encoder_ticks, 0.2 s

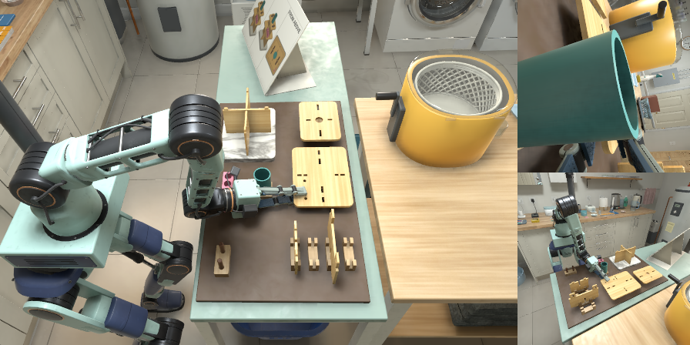R joints 1 63 13 133 -6 -89 76, 559 138 46, 93 25 -26, 25 7 97, 22. Torso joints 329. Base. Camera 515 -478 953, -6 61 -79, 100 3 -5
2059,2766,2202,3565,1980,1035,2907,22,329,0,0,2048

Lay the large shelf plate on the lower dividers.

2059,2767,2201,3565,1979,1035,2907,0,329,0,0,2048
